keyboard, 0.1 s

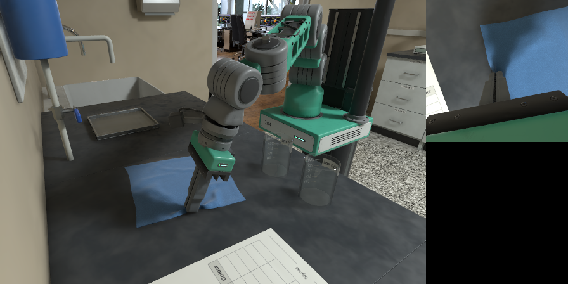R -42 359 437, -30 95 -7, -36 -5 93, 2. Camera 375, 0 44 90, 100 0 0

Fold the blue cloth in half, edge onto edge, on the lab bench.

> a1 r3 s1 k3 l1 x2
